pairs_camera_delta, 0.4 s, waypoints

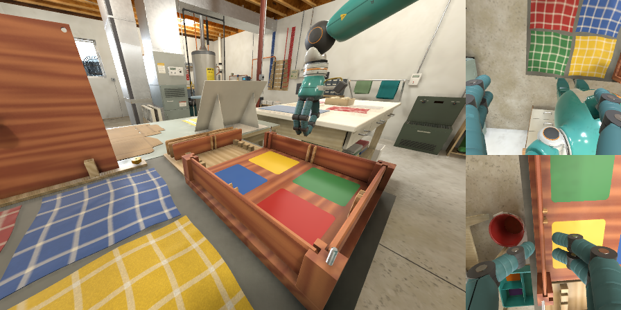R 225 -79 479, 1 94 34, -77 23 -60, 22, tips 0 -20 145, 12 19 147, -12 19 146. L -363 -197 -219, 0 91 42, 75 -28 61, 126, tips 0 75 145, 12 -74 147, -12 -74 147. Base. Head -42 25. Camera 254, 0 -91 -42

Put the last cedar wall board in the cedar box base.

R: position x=+0 y=+0 z=+0 rotation rx=-0.1 ry=+0.0 rz=+0.0 grip=+1 thumb thumb_x=+0 thumb_y=-1 thumb_z=+0 index index_x=+0 index_y=+0 index_z=+0 middle middle_x=+0 middle_y=+0 middle_z=+0 | L: position x=+0 y=+0 z=+0 | base forward=+0 left=+1 turn_left=+0.6
